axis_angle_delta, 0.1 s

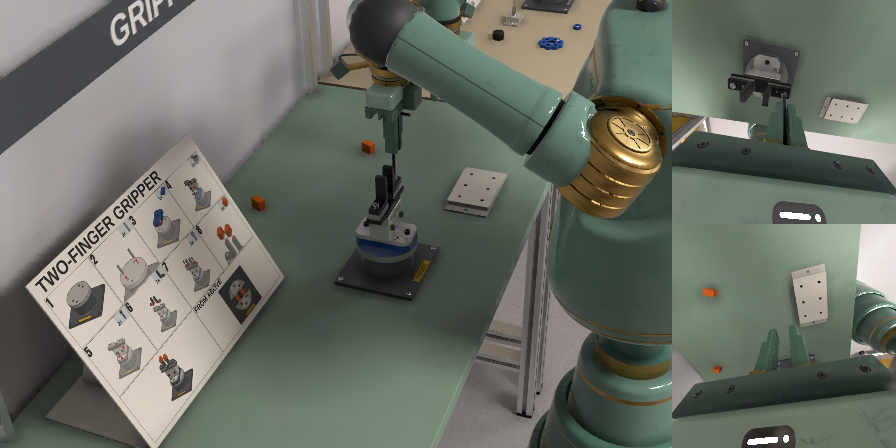R 422 -270 1045, -1 0 -100, -100 -1 1, 16. L 427 -32 1075, 0 0 -100, -4 -100 0, 4. Base. Camera -87 1283 1923, 35 -74 -58, -92 -39 -6

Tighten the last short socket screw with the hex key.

right position: 0.0 0.0 0.0
left position: 0.0 0.0 0.0; rotation: 0.00 0.04 1.00 2.6; gripper: 0.0
base: 0.0 0.0 0.0
